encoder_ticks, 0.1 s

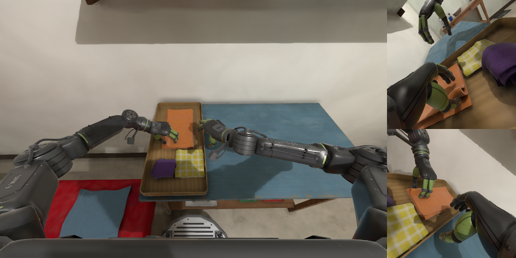R joints 57 45 -85 119 12 -45 62, 467 -51 891, 28 20 -94, 77 53 34, 70, tips 15 4 125, 21 89 126, 4 89 125, -12 90 121, -28 91 109. L joints 55 36 -77 64 126 -55 -89, 504 123 798, 1 -29 -96, -3 96 -29, 44, tips 15 -17 124, 24 -76 125, 6 -76 125, -10 -40 65, -21 -39 59. Torso joints 448. Base. Head 0 51. Camera 99 0 1411, 62 0 -78, 0 -100 0
2693,2564,1078,3398,2189,1531,2751,70,15,4,125,21,89,126,4,89,125,-12,90,121,-28,91,109,2676,2463,1177,2779,3487,1421,1037,44,15,-17,124,24,-76,125,6,-76,125,-10,-40,65,-21,-39,59,448,0,0,2048,2049,2634

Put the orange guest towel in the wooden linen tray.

2693,2564,1078,3398,2189,1530,2751,71,15,4,125,21,89,126,4,90,125,-12,90,121,-28,91,109,2696,2457,1154,2790,3457,1434,1077,62,15,-8,124,24,-85,125,6,-85,125,-10,-40,66,-21,-39,60,448,0,0,2048,2049,2633
